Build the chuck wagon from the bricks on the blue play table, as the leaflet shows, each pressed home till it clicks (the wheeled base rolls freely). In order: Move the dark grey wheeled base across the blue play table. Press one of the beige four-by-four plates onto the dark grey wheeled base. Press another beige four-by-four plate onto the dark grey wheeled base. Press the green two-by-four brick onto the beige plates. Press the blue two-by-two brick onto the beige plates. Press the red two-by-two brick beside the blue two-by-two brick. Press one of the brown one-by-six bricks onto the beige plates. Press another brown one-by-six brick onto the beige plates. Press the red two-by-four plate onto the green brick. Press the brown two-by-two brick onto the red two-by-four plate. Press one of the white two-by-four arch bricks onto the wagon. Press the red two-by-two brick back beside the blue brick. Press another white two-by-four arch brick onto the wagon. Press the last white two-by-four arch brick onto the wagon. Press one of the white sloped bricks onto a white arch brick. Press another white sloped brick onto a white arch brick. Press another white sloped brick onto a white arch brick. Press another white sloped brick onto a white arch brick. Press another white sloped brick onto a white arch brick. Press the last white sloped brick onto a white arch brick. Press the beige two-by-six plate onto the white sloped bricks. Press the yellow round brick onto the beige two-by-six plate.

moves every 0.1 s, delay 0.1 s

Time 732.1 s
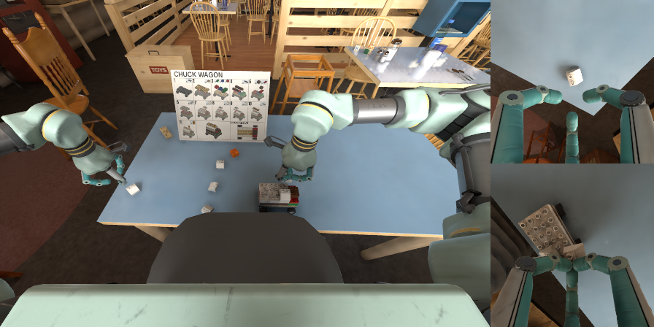C552 R536607321500600500584500554004t500491632i509505632m491505632e605542310 L390617325501600500588499452034t500526633i521488632m478487633e360543263 E500552

R494505491500484500500
R496507493
R499507496
R500506497
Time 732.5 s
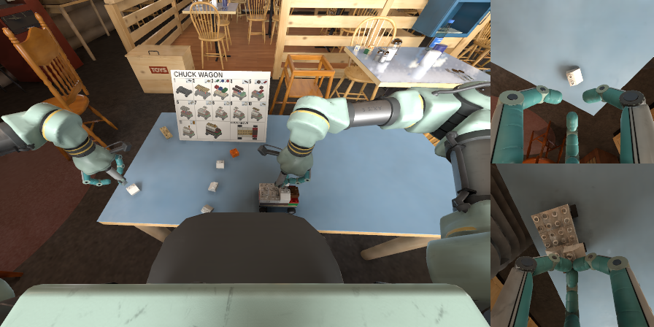C552 R534612320500600500572500569004t500491632i509505632m491505632e603545312 L391620328501600500587499451034t500526633i521488632m478487633e360546266 E500552

hold
hold
hold
hold
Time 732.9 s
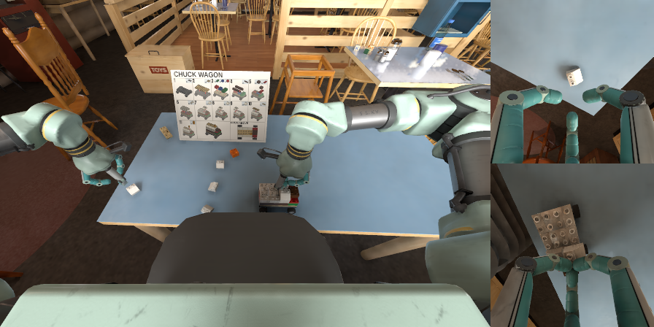C552 R534611318500600500571500570004t500491632i509505632m491505632e603543312 L390617325501600500588499452034t500526633i521488632m478487633e360543263 E500552

R501500498
R502502497
R503503497
R503503497
R503503498500499500500
R502503498
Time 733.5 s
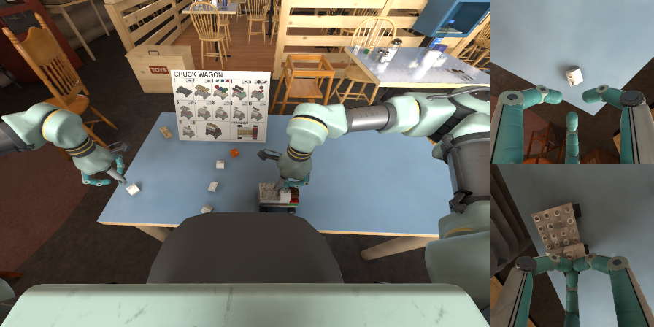C552 R534615319500600500572500570004t500491632i509505632m491505632e604547312 L391620328501600500587499451034t500526633i521488632m478487633e360546266 E500552

R502502498m513495491
hold
hold
R501500499
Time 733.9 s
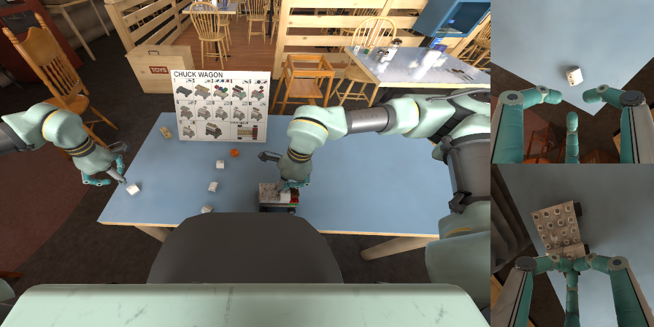C552 R535616318500600500571500570004t500491632i509505632m491505632e604548312 L391620328501600500587499451034t500526633i521488632m478487633e360546266 E500552

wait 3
R501499498500501500500
R502499497
hold
hold
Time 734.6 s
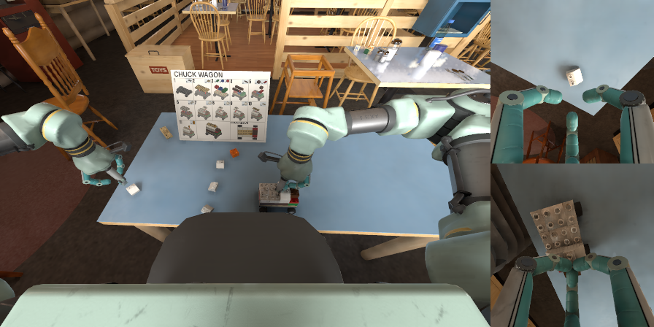C552 R535616318500600500572500570004t500491632i509505632m491505632e604548312 L391620328501600500587499451034t500526633i521488632m478487633e360546266 E500552

hold
hold
R501498499500501500500
hold
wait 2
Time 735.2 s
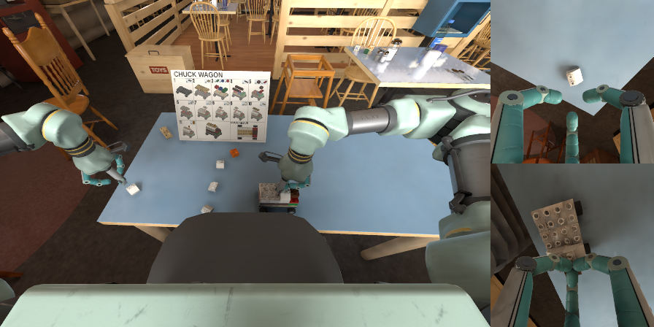C552 R535616318500600500572500569004t500491632i509505632m491505632e604548312 L391620328501600500587499451034t500526633i521488632m478487633e360546266 E500552

R501499499
R501499499500501500500
R501500499
hold
R501501498
hold
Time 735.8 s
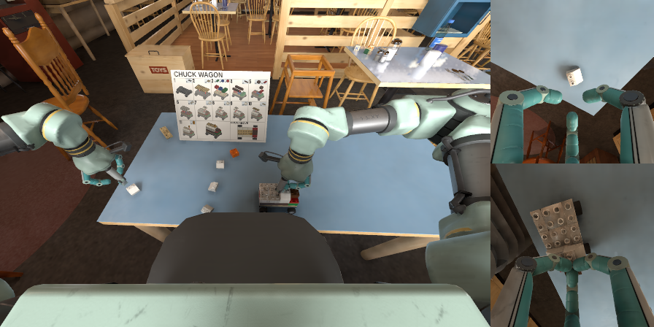C552 R535616318500600500573500568004t500491632i509505632m491505632e604548312 L391620328501600500587499451034t500526633i521488632m478487633e360546266 E500552

hold
hold
R501500499
hold
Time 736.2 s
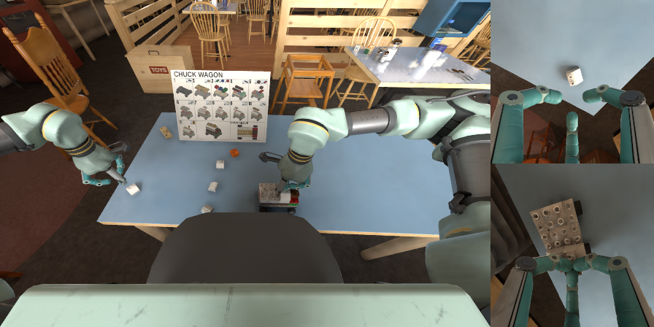C552 R535616318500600500573500568004t500491632i509505632m491505632e604548312 L391620328501600500587499451034t500526633i521488632m478487633e360546266 E500552

R501501499
hold
hold
R501499499
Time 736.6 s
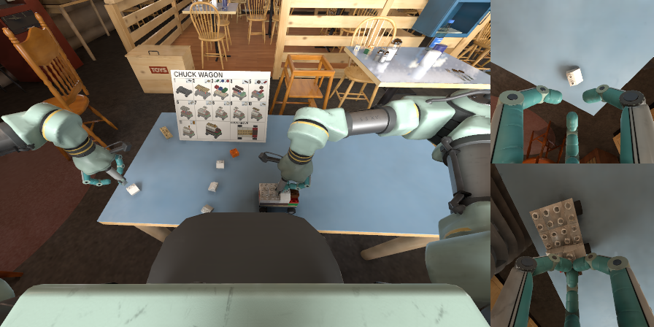C552 R535616318500600500573500568004t500491632i509505632m491505632e604548312 L391620328501600500587499451034t500526633i521488632m478487633e360546266 E500552

hold
hold
hold
hold
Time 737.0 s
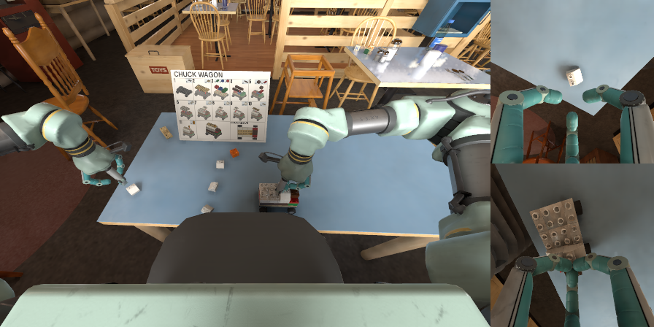C552 R535616318500600500573500568004t500491632i509505632m491505632e604548312 L391620328501600500587499451034t500526633i521488632m478487633e360546266 E500552

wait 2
R501502499
R501505499
R501507499
R501510499
R501511499500501500500t500507496m513495490
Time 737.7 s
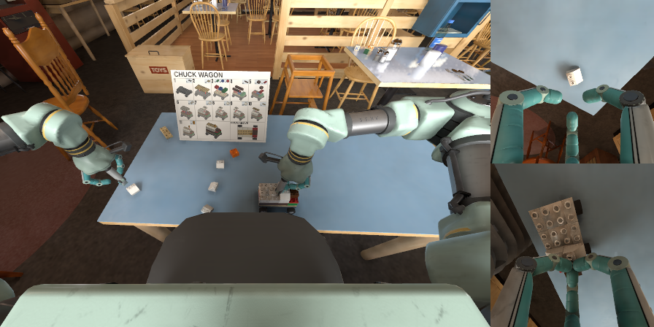C552 R535617318500600500573500568004t500491631i509505632m491505633e604549312 L391620328501600500587499451034t500526633i521488632m478487633e360546266 E500552

R502513499
R502514499t500508496i488493492m512492491
R503515499
R503515499
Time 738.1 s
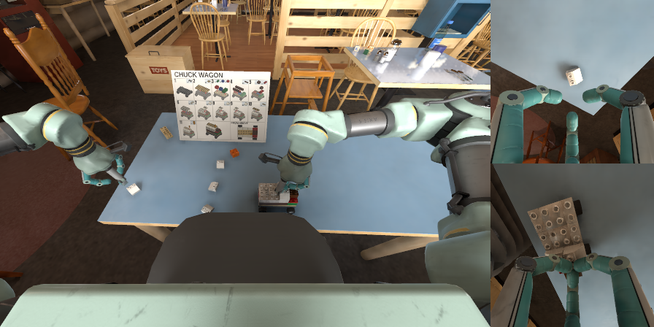C552 R535617318500600501573500568004t500491630i509506631m491506631e605549313 L391620328501600500587499451034t500526633i521488632m478487633e360546267 E500552

hold
R503516499
hold
hold
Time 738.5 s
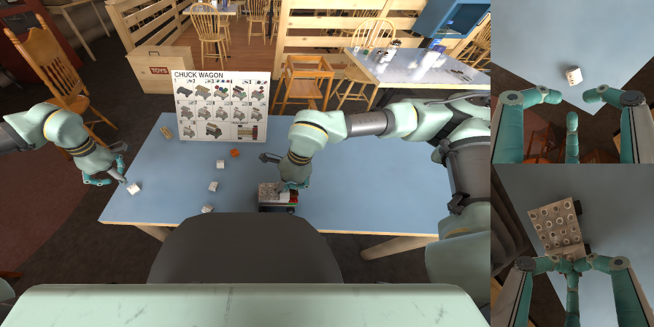C552 R534617317499600501572500570005t500491630i510506631m491506631e604549312 L390620323501600500588499453034t500526633i521488632m478487633e361546262 E500552

hold
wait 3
R503517499499500498500
R503517499499500497500
R502517499499500496500
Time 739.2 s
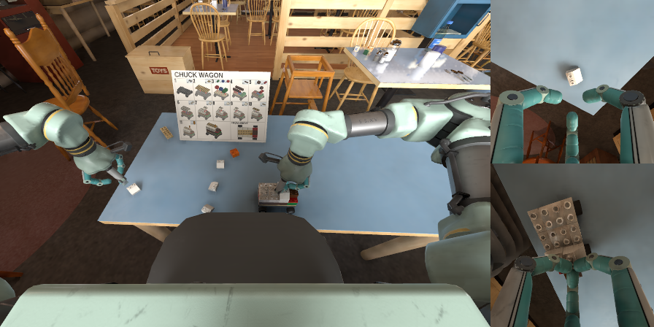C552 R534617317499600500572500570005t500491630i510506631m491506631e604549312 L390620324501600500588499453034t500526633i521488632m478487633e361546262 E500552

R502518499499500495500
R502518499500501494500
R503519499500501494500
R503519499500501494500
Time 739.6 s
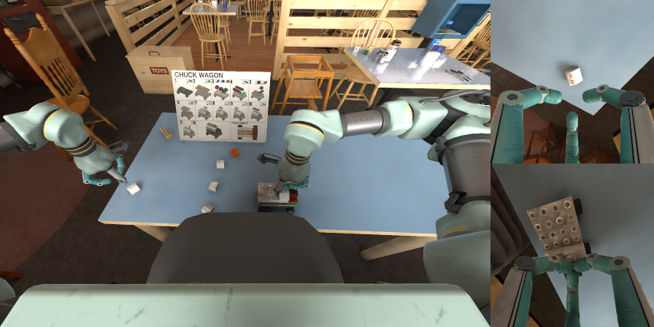C552 R534617317502600500572498570005t500491630i510506631m491506631e602548314 L390620324501600500588499453034t500526633i521488632m478487633e361546262 E500552

R503520499499500494500
hold
hold
R504520499
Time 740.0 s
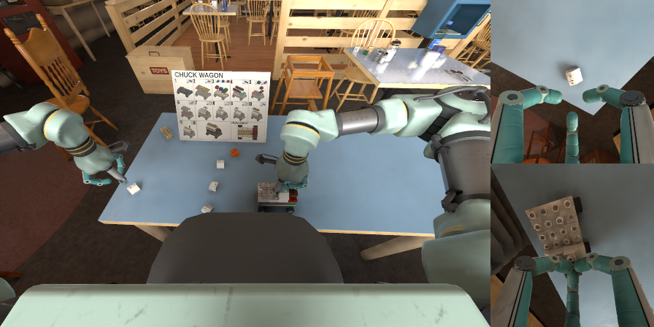C552 R534617317506600500571496570005t500492629i510506631m491506631e600547315 L390620324501600500588499453034t500526633i521488632m478487633e361546262 E500552

R504520499500501497500
hold
hold
hold
R504518499499501499500
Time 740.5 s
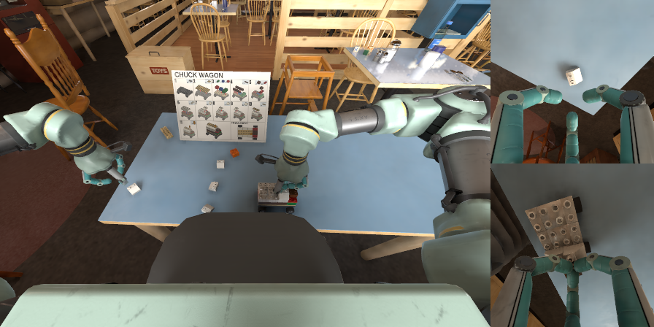C552 R534617317506600501571496570005t500492629i510506631m491506631e600547315 L390620324501600500588499453034t500526633i521488632m478487633e361546262 E500552

R505516499499501500500
R505514499500501502500
R505512499500500502500
R504510499500500503500
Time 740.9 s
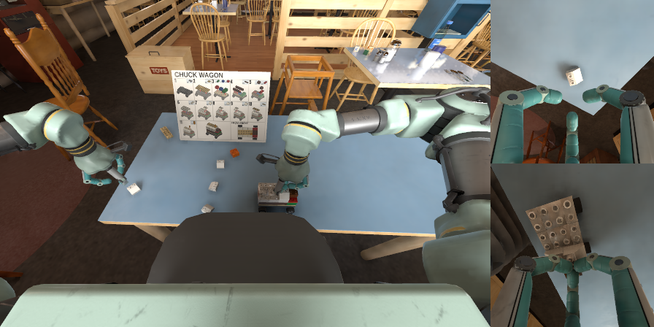C552 R534617317504600500572497570005t500491629i510506631m491506631e601547314 L390620324501600500588499453034t500526633i521488632m478487633e361546262 E500552

R503508499500500503500
hold
R502508499
hold
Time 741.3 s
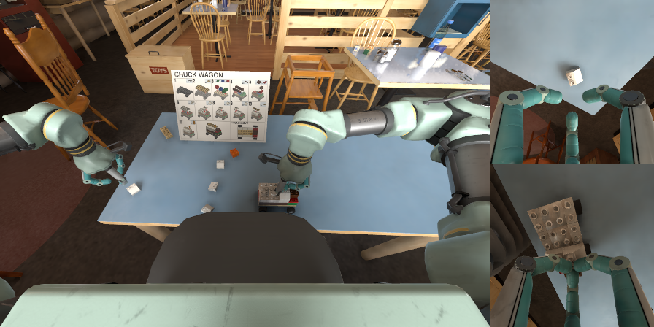C552 R535617318500600500573500568004t500491630i509506631m491506631e604549313 L391620328501600500587499451034t500526633i521488632m478487633e360546267 E500552

hold
R502506499
R502503499
R502502499
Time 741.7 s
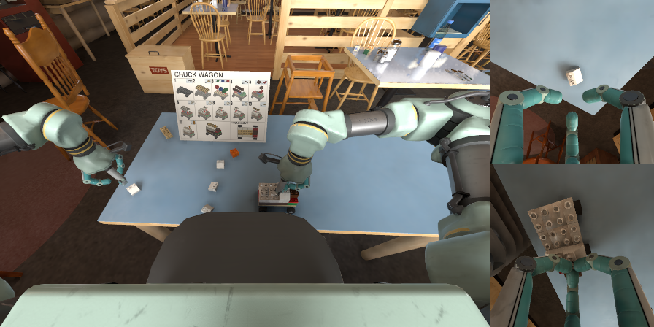C552 R535617318500600501573500568004t500491630i509506631m491506632e605549313 L391620328501600500587499451034t500526633i521488632m478487633e360546267 E500552

R502501499
R502501499
R501500499
hold
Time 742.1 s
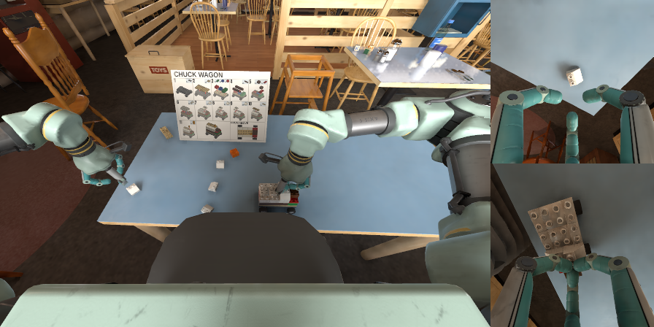C552 R535617318500600500573500568004t500491631i509506632m491506632e604548312 L391620328501600500587499451034t500526633i521488632m478487633e360546266 E500552

R501500499
hold
hold
R501500499t500508494i488493490m512492489
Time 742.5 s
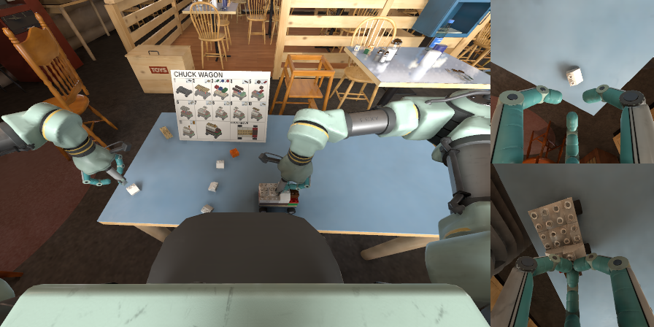C552 R535617318500600500573500568004t500491631i509505632m491506633e604548312 L391620328501600500587499451034t500526633i521488632m478487633e360546266 E500552

hold
hold
R501499499t500504497i493496495m506496495
Rt500500501i499500500m501500500
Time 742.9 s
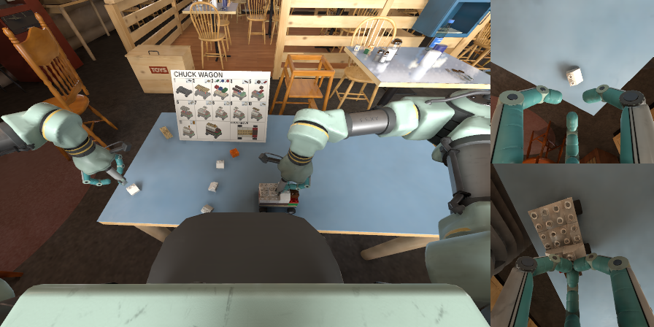C552 R535617318500600500573500568004t500491632i509505633m491506633e604548312 L391620328501600500587499451034t500526633i521488632m478487633e360546266 E500552

R500498499t500498500i501501500m499501500
R500497499i502501500m498501500
R500496499500500501500t500498500
R501495499t500498500
R502494499t500498501
R502495499
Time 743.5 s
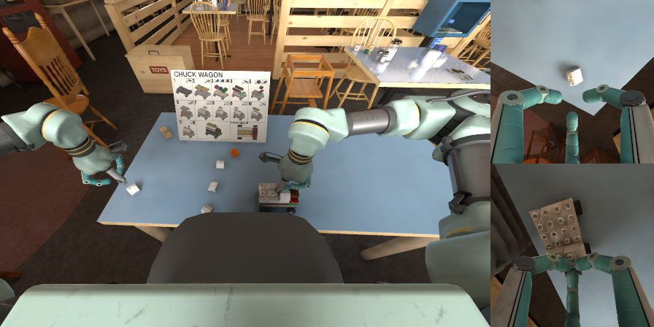C552 R535616318500600500573500568008t500489632i511506633m490507633e604548312 L391620328501600500587499451034t500526633i521488632m478487633e360546266 E500552

R502496499
hold
R501498499
hold
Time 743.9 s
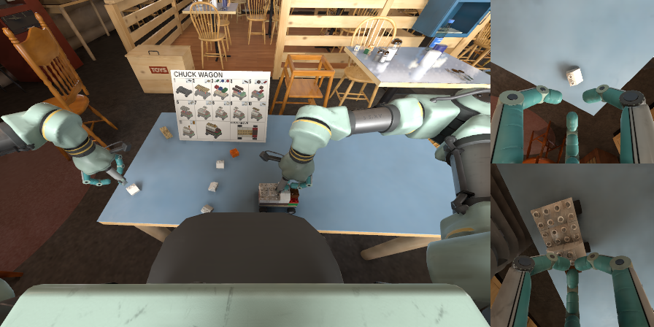C552 R535612316499600500573500569009t500488632i511506633m489507633e605544311 L390617325501600500588499452034t500526633i521488632m478487633e360543263 E500552

hold
R498499500t500505500i496497500m504497500
R496499500
R493499500t500505500i496497500m505497500
R493498500t500505500i495498500m505497500
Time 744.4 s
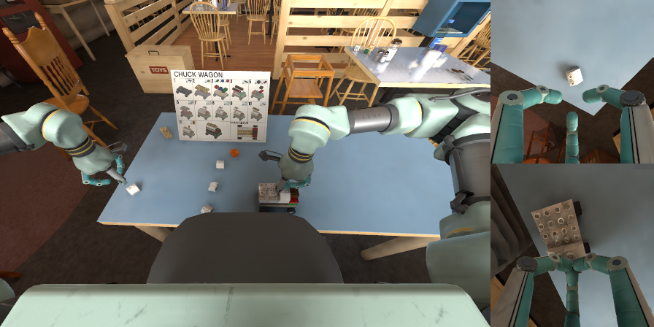C552 R534612317499600500573500569002t500492633i508504633m492505633e604544311 L390617325501600500588499452034t500526633i521488632m478487633e360543263 E500552

R493498500t500502499i497499498m503498498
R493498500t500505496i493496494m507495494
Rt500509493i488493490m512493489
Rt500511493i486492489m514491488
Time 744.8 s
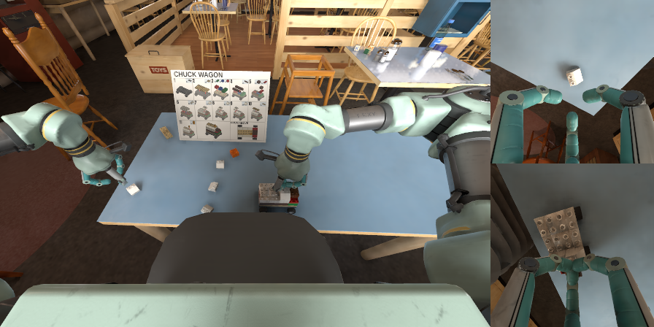C552 R532615318500600500573500568000t500493633i507504633m494504633e602547313 L391620328501600500587499451034t500526633i521488632m478487633e360546266 E500552

Rt500510493
Rm513492489
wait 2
R501501499
R501504499
R501506499
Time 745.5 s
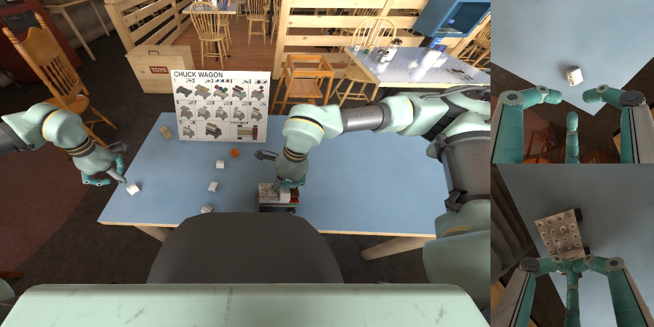C552 R532615318499600500573500568000t500494632i506504632m495504633e601547314 L391620328501600500587499451034t500526633i521488632m478487633e360546266 E500552

R500508499
R500508499
R501509500
R501509500
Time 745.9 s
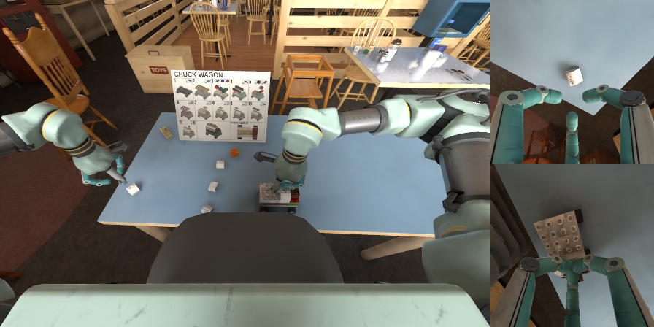C552 R532616318499600500573500568000t500494632i506504632m495504632e601548314 L391620328501600500587499451034t500526633i521488632m478487633e360546266 E500552

R502510500
R502510499
R502510499
R502511499
